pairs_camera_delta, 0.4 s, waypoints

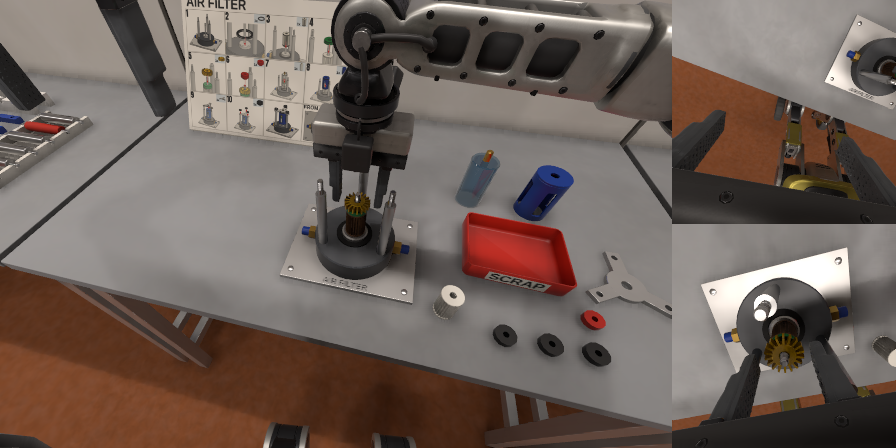R 31 -42 412, 0 64 77, 97 18 -15, 50. L -204 -107 235, 0 64 77, 100 7 -6, 110. Base. Head 5 50. Camera 425, 0 -64 -77

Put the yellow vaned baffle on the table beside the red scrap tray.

R: position x=-1 y=+4 z=+4 | base forward=+0 left=+0 turn_left=+0.0 | head pan=+0.0 tilt=-0.1
